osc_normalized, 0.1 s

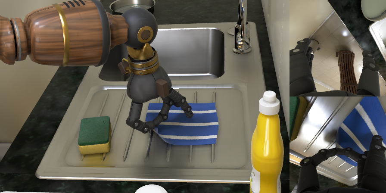R 480 -525 28, 8 0 -100, 100 5 8, 0, tips 0 -12 129, 23 88 140, 0 3 131, -23 80 144. L 698 237 210, 0 0 -100, 0 -100 0, 126, tips 0 76 145, 23 -74 147, 0 -74 147, -23 -74 147. Camera 5 -1208 603, 48 71 -51, 79 -60 -10

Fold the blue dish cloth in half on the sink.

[0.000, 0.000, 0.000, 0.000, 0.000, 0.000, 1.00, 0.000, 0.000, 0.000, 0.000, 0.000, 0.000, 0.000, 0.000, 0.000, 0.000, -0.010, 0.007, 0.000, 0.000, 0.000, 0.000, 0.000, 0.000, -1.00, 0.000, 0.000, 0.000, 0.000, 0.000, 0.000, 0.000, 0.000, 0.000, 0.000, 0.000, 0.000]
